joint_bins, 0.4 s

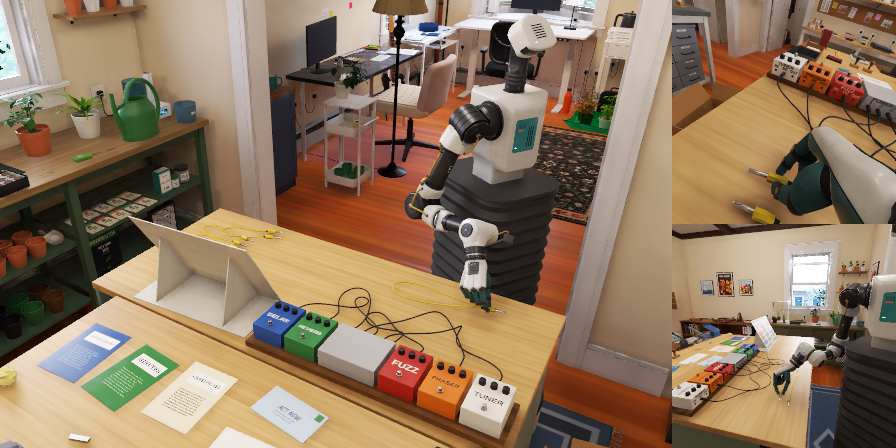R joints -22 15 124 -10 -66 71, 354 -316 41, 30 23 -93, 62 -79 0, 1, tips 15 35 124, 17 57 125, 7 45 63, -10 42 56, -22 42 51. Torso joints 430. Base. Camera 1391 -1288 1051, -80 37 -48, 42 91 0

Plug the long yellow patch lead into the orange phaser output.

129 128 130 128 126 127 0 128 128 128 128 128 128 128 128 128 128 128 128 128 128 128 128 128 128 128
